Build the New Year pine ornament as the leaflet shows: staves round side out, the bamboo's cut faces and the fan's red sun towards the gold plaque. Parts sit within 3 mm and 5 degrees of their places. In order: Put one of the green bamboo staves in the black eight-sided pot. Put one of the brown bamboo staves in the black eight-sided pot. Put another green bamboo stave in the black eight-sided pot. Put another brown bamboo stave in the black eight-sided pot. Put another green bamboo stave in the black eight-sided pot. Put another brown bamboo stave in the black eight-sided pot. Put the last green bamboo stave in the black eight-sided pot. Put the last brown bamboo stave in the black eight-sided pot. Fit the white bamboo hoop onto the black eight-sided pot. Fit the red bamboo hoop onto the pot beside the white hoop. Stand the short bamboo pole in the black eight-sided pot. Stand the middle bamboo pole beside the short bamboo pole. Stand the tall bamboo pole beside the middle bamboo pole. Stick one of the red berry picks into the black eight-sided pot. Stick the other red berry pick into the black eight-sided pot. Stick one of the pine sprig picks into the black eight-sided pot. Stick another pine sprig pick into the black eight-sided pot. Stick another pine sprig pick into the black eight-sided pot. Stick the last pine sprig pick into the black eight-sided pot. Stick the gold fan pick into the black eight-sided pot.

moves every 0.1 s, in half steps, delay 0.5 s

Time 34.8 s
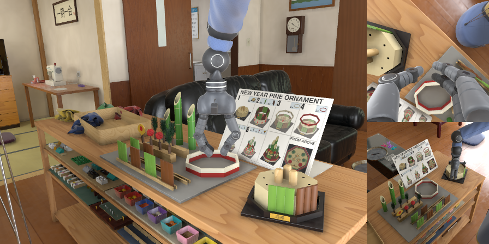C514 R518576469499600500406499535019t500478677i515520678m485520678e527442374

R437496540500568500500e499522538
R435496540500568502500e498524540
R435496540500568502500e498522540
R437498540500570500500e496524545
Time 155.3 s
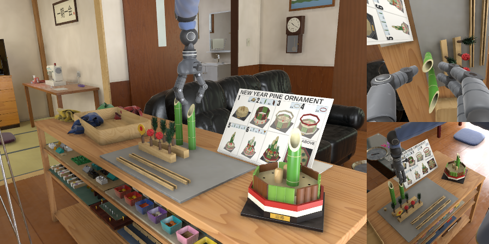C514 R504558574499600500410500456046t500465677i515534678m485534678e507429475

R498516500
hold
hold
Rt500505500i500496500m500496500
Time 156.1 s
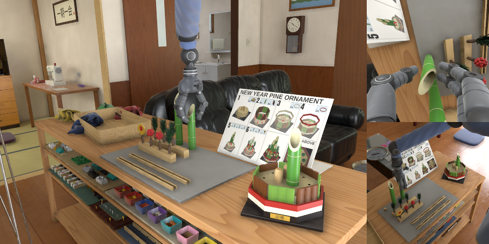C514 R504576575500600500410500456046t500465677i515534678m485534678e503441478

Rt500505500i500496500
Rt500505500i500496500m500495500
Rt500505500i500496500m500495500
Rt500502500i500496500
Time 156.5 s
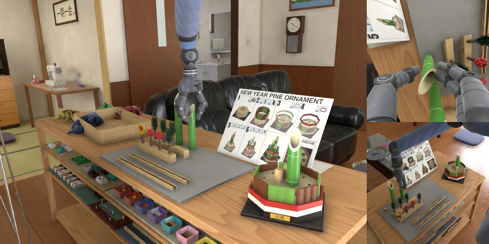C514 R504576575500600500410500456037t500470677i515530678m485529678e503441478

Rt500500499i500496500m500501500
Rt500505498i500498499m500497499
Rt500511496i500495498m500493497
Rt500515495i500492497m500489497
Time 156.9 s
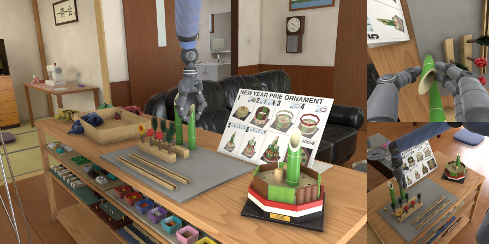C514 R504576575500600500410500456026t500476677i515525678m485525678e503441478

Rt500511497i500493498m500491498
hold
Rm500491497
hold
hold
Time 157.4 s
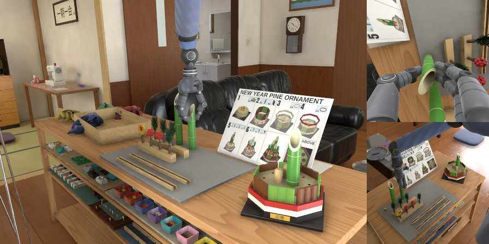C514 R504576575500600500410500456024t500477676i515524678m485524678e503441478

R496474498
R498448496e513466491
R505422488500498500500t500511496i500492498e522444478
R510416471500496500500
R526430435500494500500t500512496m500490497
R542456402498490502500t500513495i500491497m500489497
R552474383498488502500t500514494i500490496m500488496
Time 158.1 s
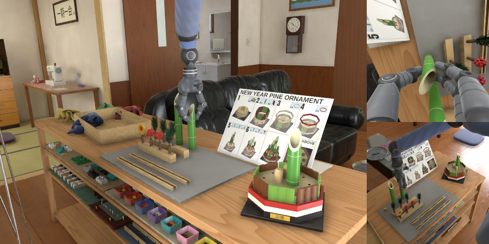C514 R504573574500600500410500456023t500478677i515524678m485523678e505437477

R552478383498488502500
R550480381498488500500t500514495e546474388
R548478383498488500500e540470388
R550478381498490500500e536474382
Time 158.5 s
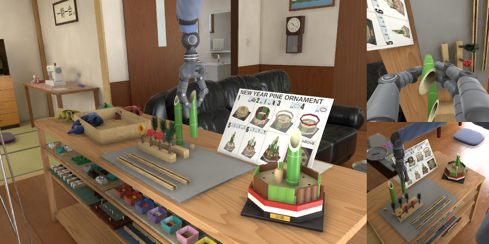C514 R509558565501600501412501453023t500478677i515524678m485523678e514426463

R550478383500490502500e528480383
R550482383498488502500e524480383
R550480383498488500500e518480386
R550476385498488500500e512478389
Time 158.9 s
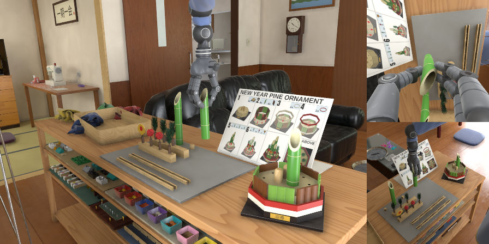C514 R520554540501600501417501445022t500479676i515524677m485523678e524420440

R548482383498490500500e507484391
R550476385498488500500
R552476383498488500500
R550478383498488500500
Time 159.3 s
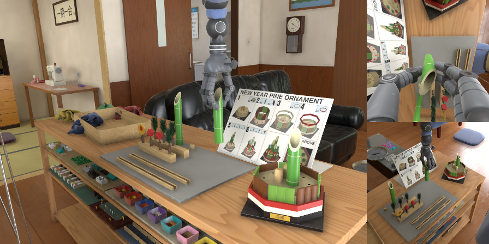C514 R530551519500600501421500439022t500478676i515524677m485523678e528416422

R550480383500490500500e489490393
R548478385500490500500
R547480390498490500500
R540490404498490500500
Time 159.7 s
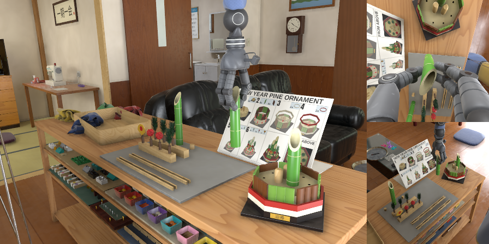C514 R541546494500600500426500433022t500478676i515524677m485523678e530411398

R532504425498492500500
R518518454
R506524481e498530482
R500516496e501532492
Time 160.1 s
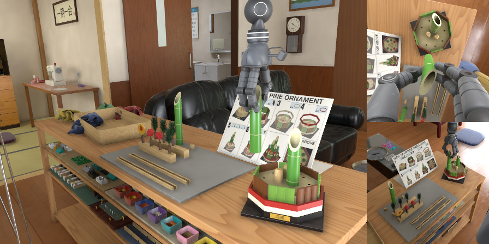C514 R554542467500600501433501426022t500478676i515524677m485523678e527409370

R498506498500500498500e499518492
R496498500
hold
hold
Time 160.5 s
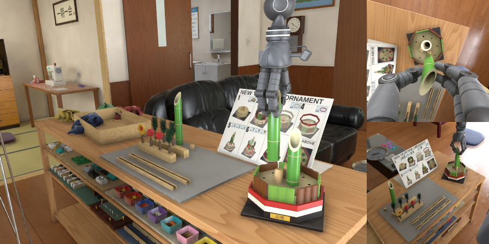C514 R560544453499600500436500423022t500478676i515524677m485523678e525412362

hold
hold
hold
R510504495500500502500
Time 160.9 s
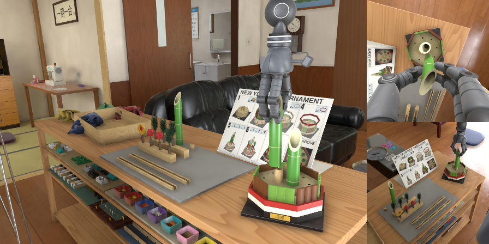C514 R561546453500600500436500423022t500478676i515524677m485523678e525414361

R519512492500498504500
R515516493
R506516497
R498518498
R496522498
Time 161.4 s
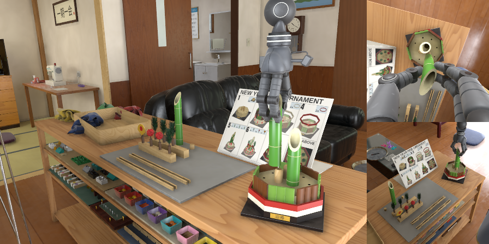C514 R561546453500600500436500423022t500478676i515524677m485523678e525414361

R496528500
R496534502
R496532500
R496522498
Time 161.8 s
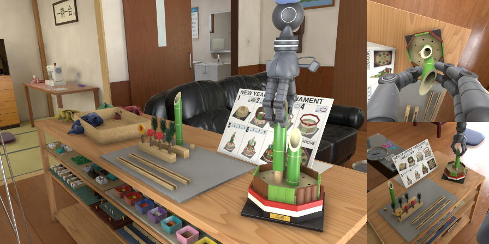C514 R564550451498600500437499422022t500478676i515523677m485523678e526415363

hold
R496500500
hold
hold
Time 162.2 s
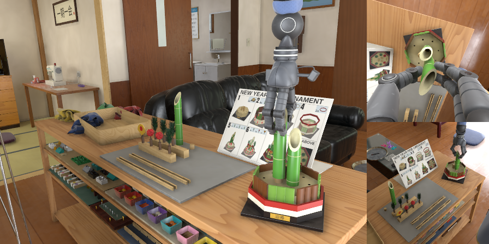C514 R564557451498600500437499422022t500478676i515523677m485523678e526419365

R498498500
hold
hold
hold
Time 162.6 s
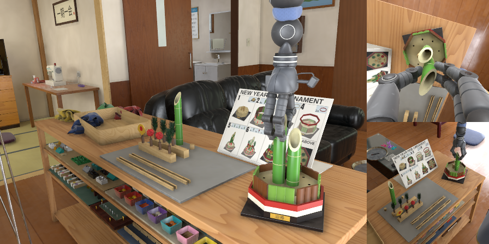C514 R564559451498600500437499422022t500478676i515523677m485523678e527420365

Rt500511496i500492498m500489497
Rt500505499i500496500m500495499
Rt500499500i500501500m500501500
Rt500498500i500502500m500502500
Rt500497500i500503500m500503500
Rt500496500i500504500m500504500
Rt500490500i500508500m500508500
Rt500492500m500505500
Ri500504500
Ri500500501m500501500
